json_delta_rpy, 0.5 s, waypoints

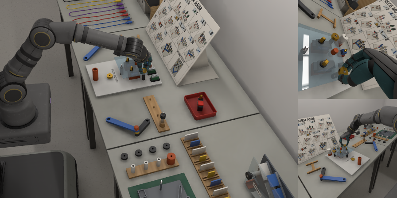R 573 65 64, 1 0 -100, 62 78 1, 18, tips 13 23 104, 17 54 105, 4 54 105. Camera 353 -1159 1134, 14 69 -71, 99 -16 4

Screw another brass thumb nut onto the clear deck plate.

{"arm": {"position": {"x": 0.6, "y": -0.6, "z": 0.7}, "rotation": {"roll": 0.0, "pitch": 0.0, "yaw": -20.0}, "grip": 0.04, "thumb": {"thumb_x": 3.0, "thumb_y": 20.0, "thumb_z": -7.0}, "index": {"index_x": -0.9, "index_y": -13.2, "index_z": -4.2}, "middle": {"middle_x": 0.6, "middle_y": -4.5, "middle_z": -1.5}}}
